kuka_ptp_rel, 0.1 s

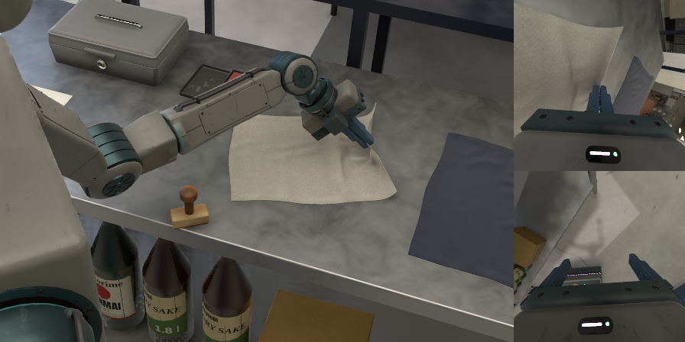R joints 42 0 52 0 -94 0, 724 -239 -14, 0 0 -100, 0 -100 0, 110. L joints 28 21 69 43 -61 53, 757 384 32, 64 -28 -72, 65 -29 70, 2. Torso joints 781. Camera 86 -509 975, 33 65 -69, 91 -42 3

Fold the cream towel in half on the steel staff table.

R: PTP_REL {A1 -0.02, A2 -0.01, A3 0.07, A4 -0.02, A5 -0.04, A6 0.00}
L: PTP_REL {A1 -0.12, A2 -0.01, A3 0.18, A4 -0.03, A5 -0.01, A6 0.09}
L: GRIP(3.0)
